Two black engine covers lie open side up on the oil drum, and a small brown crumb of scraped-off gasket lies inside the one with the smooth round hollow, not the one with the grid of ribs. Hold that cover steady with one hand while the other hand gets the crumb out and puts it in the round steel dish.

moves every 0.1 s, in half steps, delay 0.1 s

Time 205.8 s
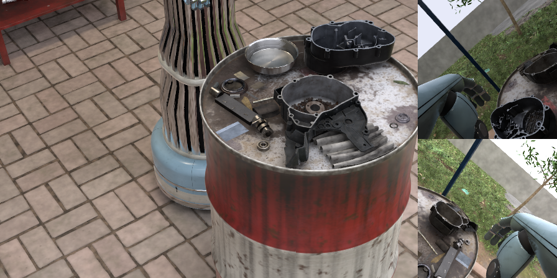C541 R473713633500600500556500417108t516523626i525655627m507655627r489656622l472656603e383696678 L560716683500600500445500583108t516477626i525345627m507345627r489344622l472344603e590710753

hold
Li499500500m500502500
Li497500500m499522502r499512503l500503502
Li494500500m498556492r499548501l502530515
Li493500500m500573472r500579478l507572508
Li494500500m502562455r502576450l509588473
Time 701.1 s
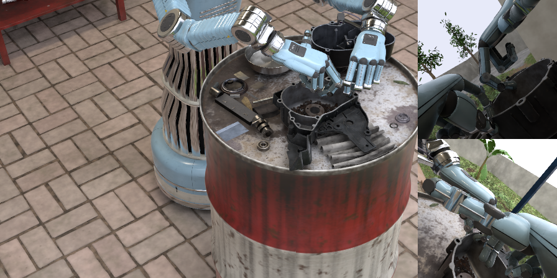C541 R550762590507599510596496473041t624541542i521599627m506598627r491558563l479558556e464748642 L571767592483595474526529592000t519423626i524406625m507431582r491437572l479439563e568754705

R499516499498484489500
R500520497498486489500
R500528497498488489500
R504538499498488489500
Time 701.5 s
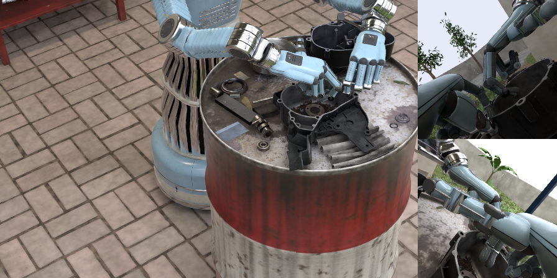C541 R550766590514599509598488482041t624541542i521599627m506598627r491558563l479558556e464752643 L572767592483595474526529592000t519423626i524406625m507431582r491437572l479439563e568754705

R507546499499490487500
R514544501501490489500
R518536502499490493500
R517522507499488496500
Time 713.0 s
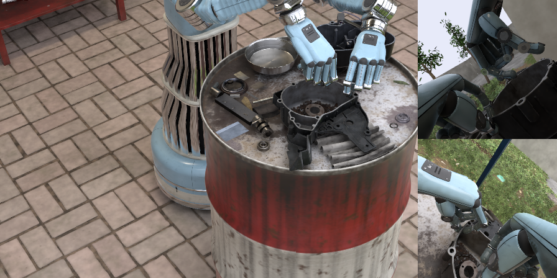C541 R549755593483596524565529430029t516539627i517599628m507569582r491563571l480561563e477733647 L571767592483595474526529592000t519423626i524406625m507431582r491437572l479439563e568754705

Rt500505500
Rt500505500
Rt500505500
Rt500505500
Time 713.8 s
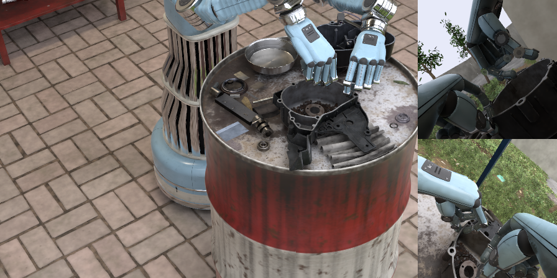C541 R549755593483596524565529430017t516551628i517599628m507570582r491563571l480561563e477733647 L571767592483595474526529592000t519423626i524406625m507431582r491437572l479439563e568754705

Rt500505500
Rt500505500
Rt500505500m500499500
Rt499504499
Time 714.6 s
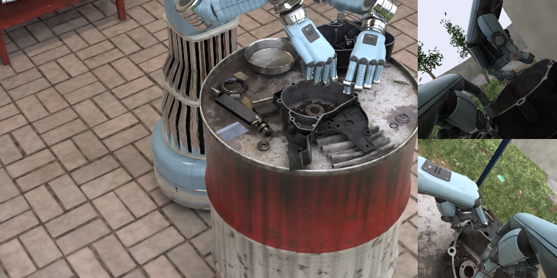C541 R549755593483596524565529430008t517560627i517599628m507570582r491563571l480561563e477733647 L571767592483595474526529592000t519423626i524406625m507431582r491437572l479439563e568754705

Rt499505499
Rt499505499
Rt499505500
Rt499505502
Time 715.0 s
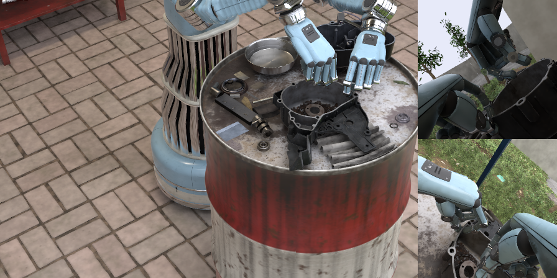C541 R549755593483596524565529430002t517566627i517599628m507570582r491563571l480561563e477733647 L571767592483595474526529592000t519423626i524406625m507431582r491437572l479439563e568754705

Rt499505500
Rt499506499
hold
Rt499503499
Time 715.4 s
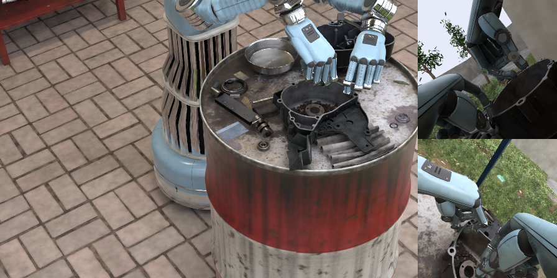C541 R549755593483596524565529430000t518574627i517599628m507569582r491563571l480561563e477733647 L571767592483595474526529592000t519423626i524406625m507431582r491437572l479439563e568754705

Rt501500500m500500501r500500499l500500499
Rt501500500
Rt501498501m500500501
Rt501498501r500500499l501500499
hold
Rt501498501m500500501
Rr500500499l500500499
Rt501498501
Rt501498501
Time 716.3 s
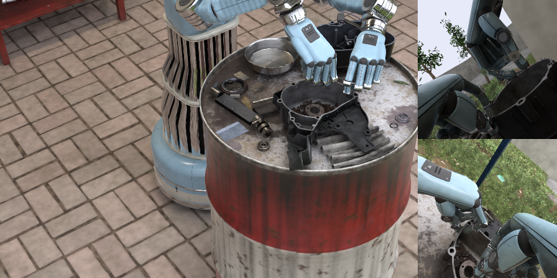C541 R549755593483596524565529430000t520570629i517599628m507569583r491563569l479561561e477733647 L571767592483595474526529592000t519423626i524406625m507431582r491437572l479439563e568754705

Rm500500501r500500499
Rt501498501l501500499
Rt501498500
Rm500500501
Rt507483502m498504507r499497496l501498497
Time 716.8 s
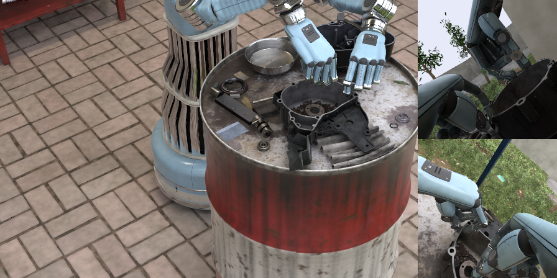C541 R549755593483596524565529430000t522568629i517599628m507569584r491563569l479561560e477733647 L571767592483595474526529592000t519423626i524406625m507431582r491437572l479439563e568754705

Rt507483502
Rt507483501m498504507r499497496l501498497
Rt508483499m499505507r500498497
Rt508483498m499505507l501499499
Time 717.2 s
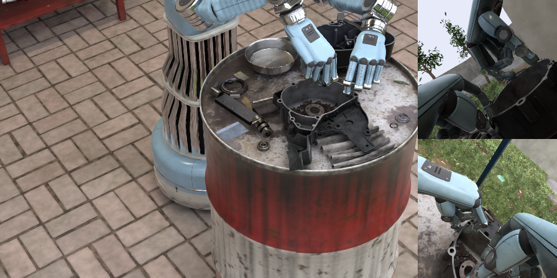C541 R549755593483596524565529430023t530547631i518601628m506571591r491559564l479559557e477733647 L571767592483595474526529592000t519423626i524406625m507431582r491437572l479439563e568754705

Rt508483497m499505507
Rt508483496m499506507
Rt508484495m500506507
Rt507485494m500506507r499500499
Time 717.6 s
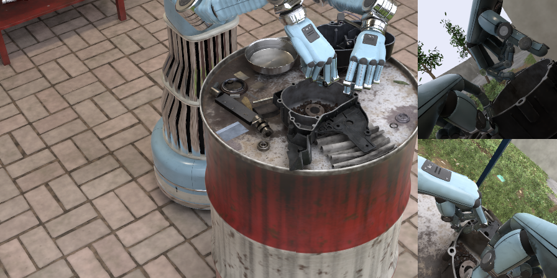C541 R549755593483596524565529430043t540529627i518603628m505573597r491559563l479558556e477733647 L571767592483595474526529592000t519423626i524406625m507431582r491437572l479439563e568754705

Rt508492496m500506507
Rt508494496m500507507
Rt508496496m500507507
Rt508496496m500507507
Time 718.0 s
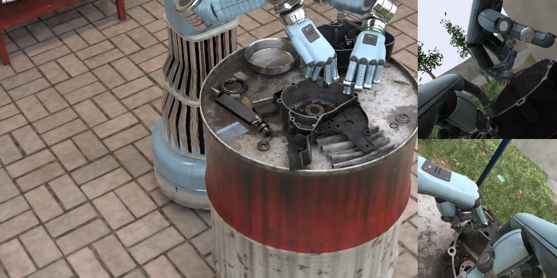C541 R549755593483596524565529430052t550521623i518604628m505575603r491558563l479558556e477733647 L571767592483595474526529592000t519423626i524406625m507431582r491437572l479439563e568754705

Rt508496496m500508507
Rt508499496m500508507
Rt508498496m500508507
Rt508496495m500508506
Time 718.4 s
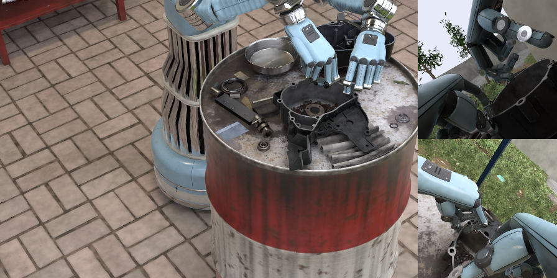C541 R549755593483596524565529430057t560518618i518602628m506580611r491558563l479558556e477733647 L571767592483595474526529592000t519423626i524406625m507431582r491437572l479439563e568754705

Rt508498495m499509506
Rt508498495m499509506
Rt508498495m500508505
Rt508500495m501505504
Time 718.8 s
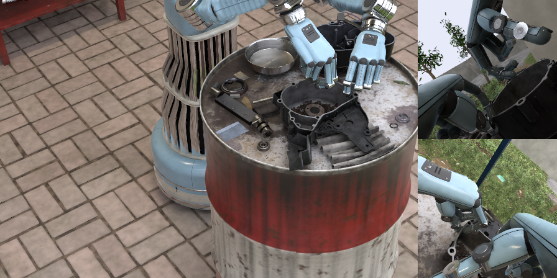C541 R549755593483596524565529430062t571517613i517599628m504590619r491558563l479558556e477733647 L571767592483595474526529592000t519423626i524406625m507431582r491437572l479439563e568754705

Rt508499494m501503504
Rt507497494
Rt507498494m501503504
Rt507499494m501503504
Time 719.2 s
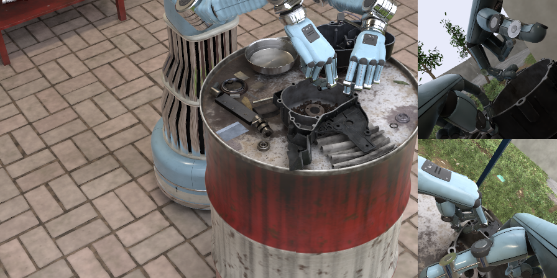C541 R549755593483596524565529430061t581519607i518599628m505594623r491558563l479558556e477733647 L571767592483595474526529592000t519423626i524406625m507431582r491437572l479439563e568754705

Rt507499494
Rt507500494m501502502
Rt507500494
Rt506498493
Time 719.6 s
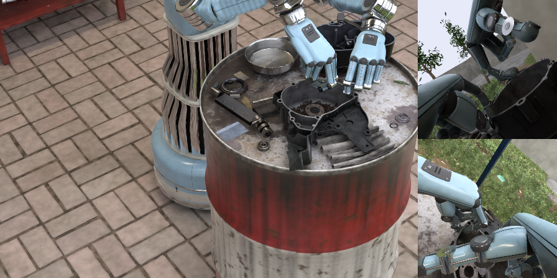C541 R549755593483596524565529430059t590522601i518598628m505598627r491558563l479558556e477733647 L571767592483595474526529592000t519423626i524406625m507431582r491437572l479439563e568754705

Rt506498492
Rt506497492
Rt506499492
Rt506499492
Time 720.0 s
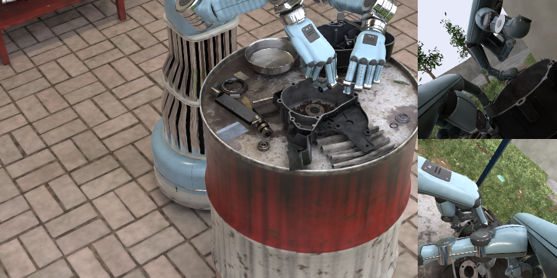C541 R549755593483596524565529430060t598521592i518598628m505598627r491558563l479558556e477733647 L571767592483595474526529592000t519423626i524406625m507431582r491437572l479439563e568754705

Rt505500492
Rt505500492
Rt505501493
Rt505500492
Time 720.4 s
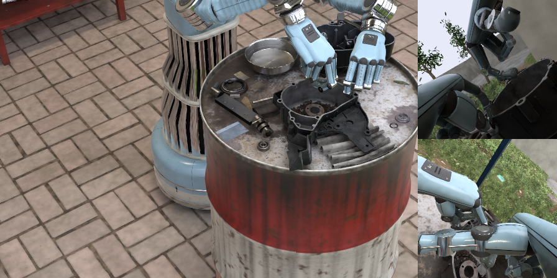C541 R549755593483596524565529430060t606522581i518598628m505598627r491558563l479558556e477733647 L571767592483595474526529592000t519423626i524406625m507431582r491437572l479439563e568754705

Rt505500492
Rt505502492
Rt505503492
Rt504502492
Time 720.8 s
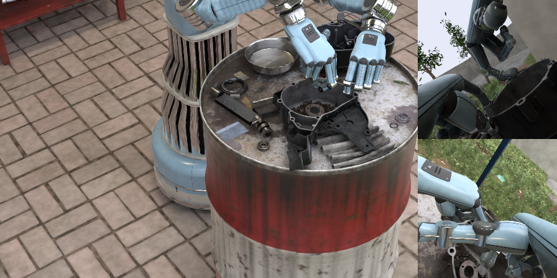C541 R549755593483596524565529430057t612525573i518598628m505598627r491558563l479558556e477733647 L571767592483595474526529592000t519423626i524406625m507431582r491437572l479439563e568754705

Rt504502492
Rt504502492
Rt503501491
Rt503501491
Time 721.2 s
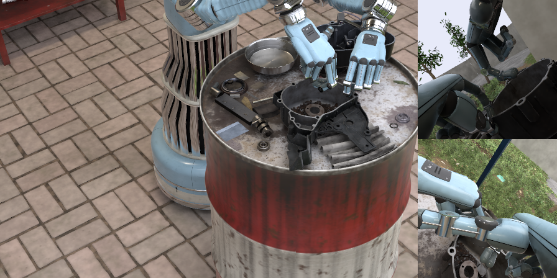C541 R549755593483596524565529430052t618530562i518598628m505598627r491558563l479558556e477733647 L571767592483595474526529592000t519423626i524406625m507431582r491437572l479439563e568754705

Rt502500491
Rt503502491
Rt502502491
Rt502501491
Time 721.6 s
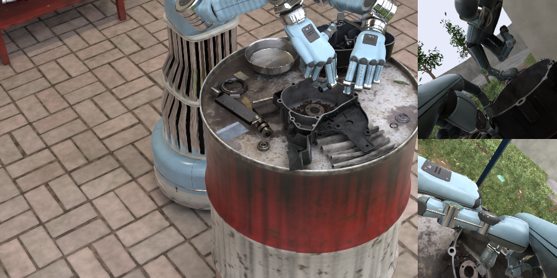C541 R549755593483596524565529430052t620530552i518598628m505598627r491558563l479558556e477733647 L571767592483595474526529592000t519423626i524406625m507431582r491437572l479439563e568754705

Rt502502491
Rt502501491
hold
Rt500501497
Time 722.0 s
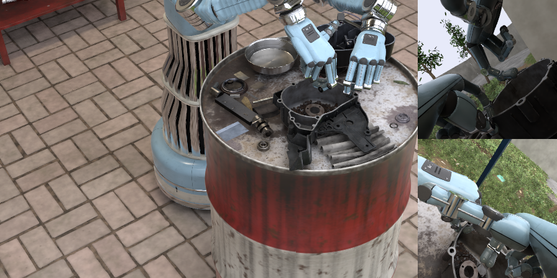C541 R549755593483596524565529430048t623533541i518598628m505598627r491558563l479558556e477733647 L571767592483595474526529592000t519423626i524406625m507431582r491437572l479439563e568754705

Rt500499498
hold
Rt500499499
Rt500499500
Rt500499500m500499500
hold
Rt500499500
Rt500499500
Rt500499500
Rt500499500
Rt500499500
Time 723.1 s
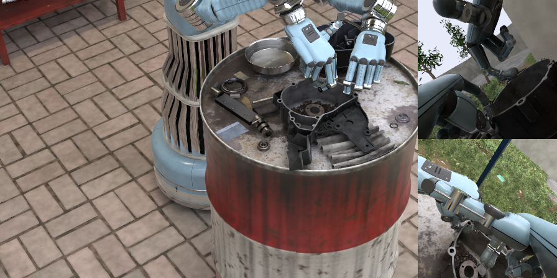C541 R549755593483596524565529430040t624541542i518598627m505598627r491558563l479558556e477733647 L571767592483595474526529592000t519423626i524406625m507431582r491437572l479439563e568754705

Rt500499500i500501500
Rt500500499
Rt500500499
Ri500501500
Rt500499500
Rt500499500
hold
Ri500501500
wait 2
R500502500497494497500
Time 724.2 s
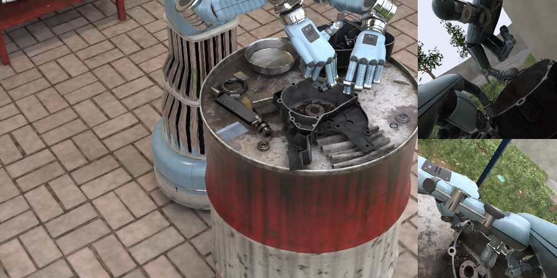C541 R549755593483596524565529430041t624540541i519598627m505598627r491558563l479558556e477733647 L571767592483595474526529592000t519423626i524406625m507431582r491437572l479439563e568754705

R500504500495488491500
R500504500493486490500i500501500
R501502499493486490500
R503502500495484488500
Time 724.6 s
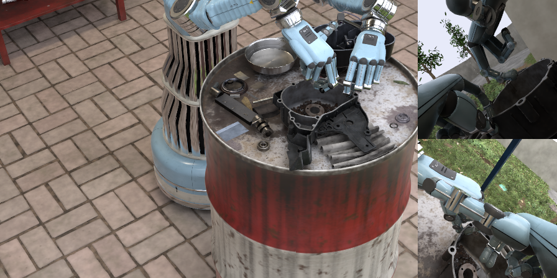C541 R550756592487598518573522435041t624540541i519598627m505598627r491558563l479558556e472737645 L571767592483595474526529592000t519423626i524406625m507431582r491437572l479439563e568754705

R500504500495484488500
R500504500495486488500i500501500
R501504499495486491500
R501504499495486491500e478512496
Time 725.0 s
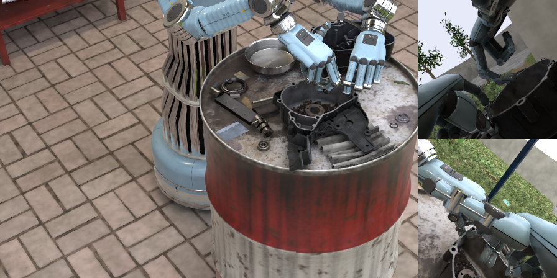C541 R550757592493599513582513444041t624540541i519598627m505598627r491558563l479558556e468742643 L571767592483595474526529592000t519423626i524406625m507431582r491437572l479439563e568754705

R500508500496484490500
R499510499498484489500i500501500
R499512499498486489500
R499514499496486490500
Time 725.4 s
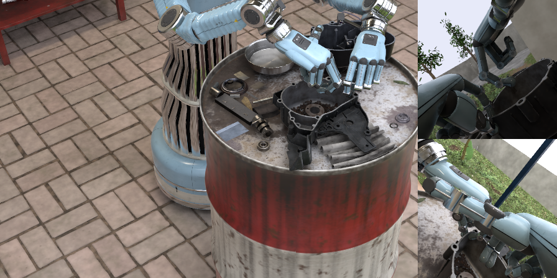C541 R550759591500600510588505453042t624540541i519598627m505598627r491558563l479558556e464746642 L572767592483595474526529592000t519423626i524406625m507431582r491437572l479439563e568754705

R499514499496484490500
R499514499498484489500
R499516499499484490500
R497516500499484490500
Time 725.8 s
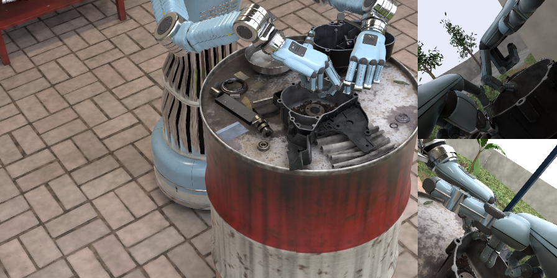C541 R550763590507599508594496466042t624540541i519598627m505598627r491558563l479558556e461750642 L571767592483595474526529592000t519423626i524406625m507431582r491437572l479439563e568754705

R499516499498486489500
R500522500496488487500
R500528503498488486500
R500530503498488486500
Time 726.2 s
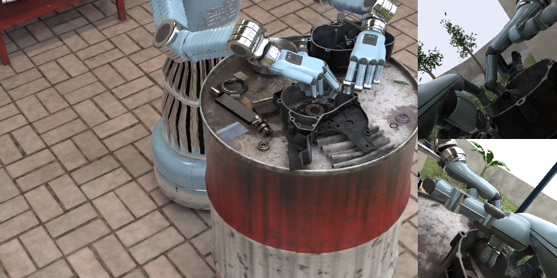C541 R551768591515599507596487474042t624540541i519598627m505598627r491558563l479558556e459757642 L572767592483595474526529592000t519423626i524406625m507431582r491437572l479439563e568754705

R501528501498490486500
R508530503499490487500
R514530504499490490500
R514526504500490497500
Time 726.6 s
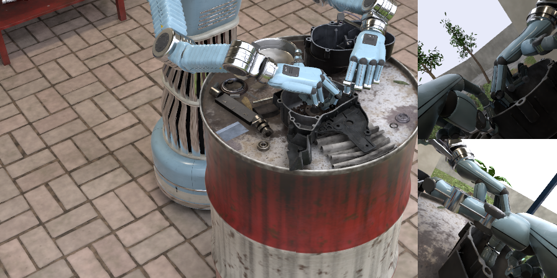C541 R553774591524597508596478482042t624540541i519598627m505598627r491558563l479558556e460763644 L571767592483595474526529592000t519423626i524406625m507431582r491437572l479439563e568754705

R512520505501490501500
R511516506501490504500
R508512506501492504500
R504508504500492503500
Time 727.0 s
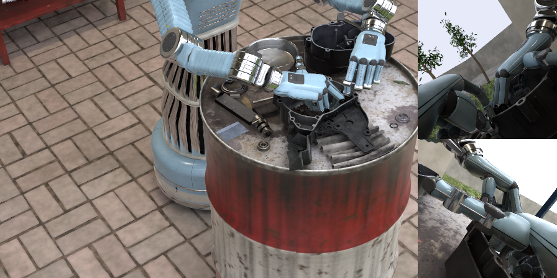C541 R555778592521597510597480489042t624540541i519598627m505598627r491558563l479558556e465761644 L572767592483595474526529592000t519423626i524406625m507431582r491437572l479439563e568754705

R503504503500492503500
R503502503501494501500
R504500502500494500500
R501500499500496500500
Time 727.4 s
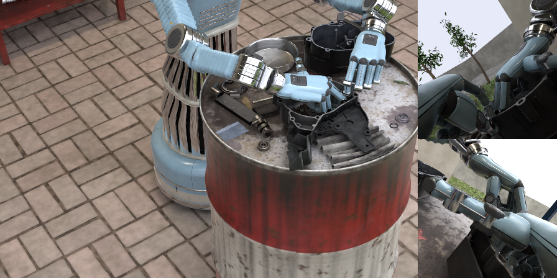C541 R556779592520597512598481495042t624540541i519598627m505598627r491558563l479558556e468758644 L571767592483595474526529592000t519423626i524406625m507431582r491437572l479439563e568754705

R500500500501498501500
hold
R501500501499498501500
hold
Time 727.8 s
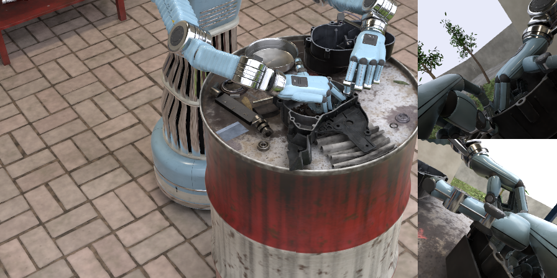C541 R556779592519597512598481496042t624540541i519598627m505598627r491558563l479558556e470757645 L571767592483595474526529592000t519423626i524406625m507431582r491437572l479439563e568754705

hold
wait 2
R500500500
hold
hold
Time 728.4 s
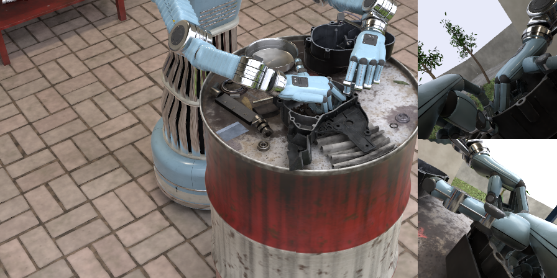C541 R556779592519597512598481496042t624540541i519598627m505598627r491558563l479558556e470756645 L571767592483595474526529592000t519423626i524406625m507431582r491437572l479439563e568754705

Ri500501500
hold
R499500501
hold
hold
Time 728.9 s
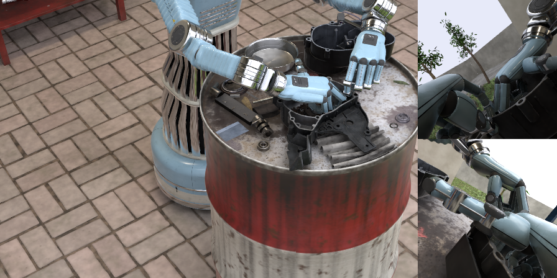C541 R556780592519597512598481496042t624540541i519598627m505598627r491558563l479558556e470757645 L571767592483595474526529592000t519423626i524406625m507431582r491437572l479439563e568754705

hold
R500500500500498500500
R500500500501494499500
hold
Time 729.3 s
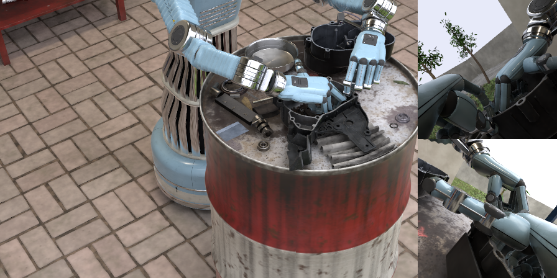C541 R556780592519597512598481497042t624540541i519598627m505598627r491558563l479558556e472755645 L571767592483595474526529592000t519423626i524406625m507431582r491437572l479439563e568754705

R500500503500498500500
hold
R499500501
R497500500
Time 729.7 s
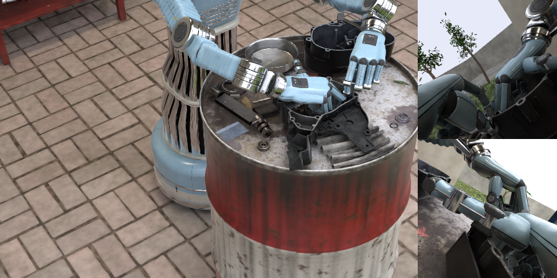C541 R555780592519597513598481499041t624540541i520598627m505598627r491558563l479558556e472754645 L571767592483595474526529592000t519423626i524406625m507431582r491437572l479439563e568754705

R497500500500500503500
R499500501
hold
hold
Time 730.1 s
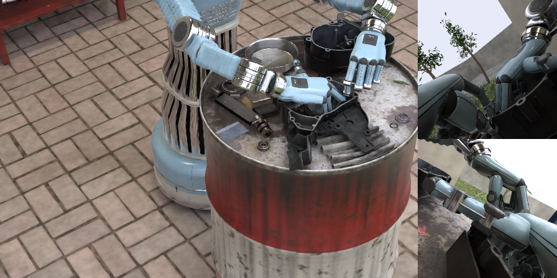C541 R555780592518598513598482499042t624540541i520598627m505598627r491558563l479558556e472754645 L571767592483595474526529592000t519423626i524406625m507431582r491437572l479439563e568754705

R500500500
R499500499503500500500
R497500500504500502500
hold
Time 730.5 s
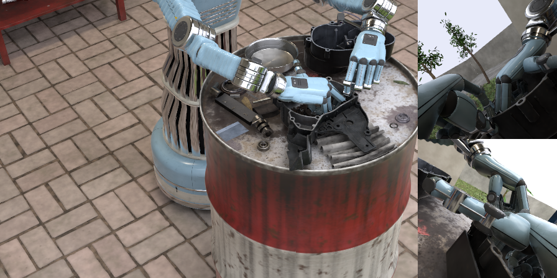C541 R555780592518597514598482499042t624540541i520598627m505598627r491558563l479558556e473753645 L572767592483595474526529592000t519423626i524406625m507431582r491437572l479439563e568754705

R499500501500500503500
hold
hold
R500500500498500504500
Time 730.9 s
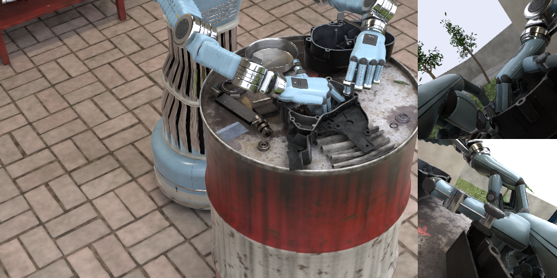C541 R555780592517598515599483499042t624540541i519598627m505598627r491558563l479558556e474752645 L571767592483595474526529592000t519423626i524406625m507431582r491437572l479439563e568754705

R501500501495500510500
R501500501496500514500
R501500501499500514500
R504500502499500514500
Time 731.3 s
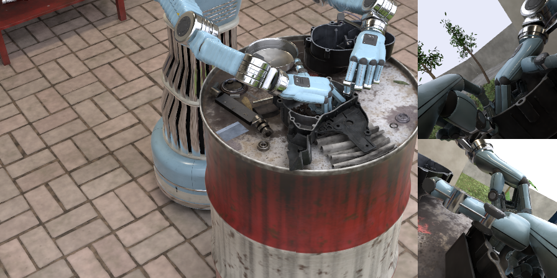C541 R554780592509599513600491499042t624540541i519598627m505598627r491558563l479558556e477747646 L571767592483595474526529592000t519423626i524406625m507431582r491437572l479439563e568754705

R503500503499500514500e548438521
R500500503
hold
hold
